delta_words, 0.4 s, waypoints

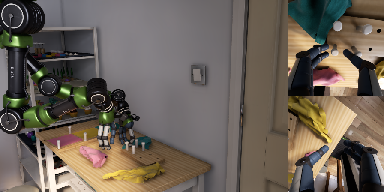R -150 418 1062, 0 100 0, -31 0 -95, 38, tips 0 -28 145, 12 27 146, -12 27 147. L -100 543 1384, 0 100 0, 60 0 -80, 36, tips 0 27 146, 12 -26 147, -12 -26 147. Base. Camera 1383, -1 21 98, 100 3 0

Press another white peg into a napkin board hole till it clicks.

R right 0t500500500i500500500m500499500 L down 4 away 1 tipaway 0 close 6t500495500i500505500m500506500 B500500500
